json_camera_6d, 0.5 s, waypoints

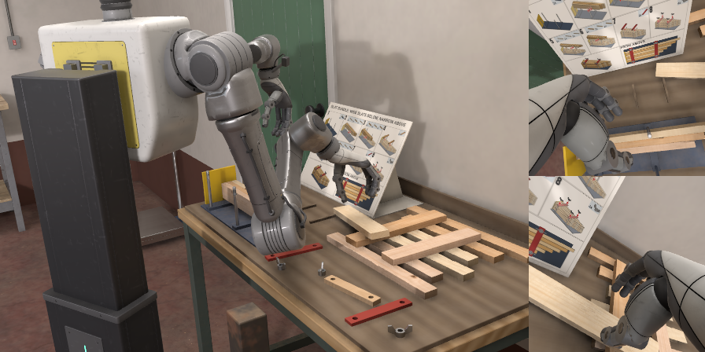R 248 48 1680, 17 94 29, 96 -23 18, 56, tips 13 15 134, 25 87 135, 7 87 135, -11 87 131. L 28 -142 1839, -24 95 -21, -59 -31 -74, 56, tips 13 -15 134, 25 -86 135, 6 -87 135, -11 -87 131. Base. Camera 716, -8 -95 -31
{"right": {"position": [0.248, 0.048, 1.680], "rotation": [-0.235, -0.251, 0.939, 0.957, -0.226, 0.179], "gripper": 0.056, "thumb": [0.013, 0.015, 0.134], "index": [0.025, 0.087, 0.135], "middle": [0.007, 0.087, 0.135], "ring": [-0.011, 0.087, 0.131]}, "left": {"position": [0.028, -0.142, 1.839], "rotation": [0.770, 0.061, -0.635, -0.589, -0.314, -0.745], "gripper": 0.056, "thumb": [0.013, -0.015, 0.134], "index": [0.025, -0.086, 0.135], "middle": [0.006, -0.087, 0.135], "ring": [-0.011, -0.087, 0.131]}, "base": [0.000, 0.000, 0.000]}

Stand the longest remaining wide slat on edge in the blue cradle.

{"right": {"position": [0.264, 0.105, 1.690], "rotation": [-0.194, -0.244, 0.950, 0.973, -0.170, 0.156], "gripper": 0.056, "thumb": [0.012, 0.015, 0.134], "index": [0.025, 0.086, 0.136], "middle": [0.007, 0.087, 0.135], "ring": [-0.011, 0.087, 0.131]}, "left": {"position": [0.029, -0.142, 1.838], "rotation": [0.770, 0.060, -0.635, -0.589, -0.315, -0.744], "gripper": 0.055, "thumb": [0.013, -0.015, 0.134], "index": [0.025, -0.087, 0.135], "middle": [0.006, -0.087, 0.135], "ring": [-0.011, -0.088, 0.131]}, "base": [0.000, 0.000, 0.000]}
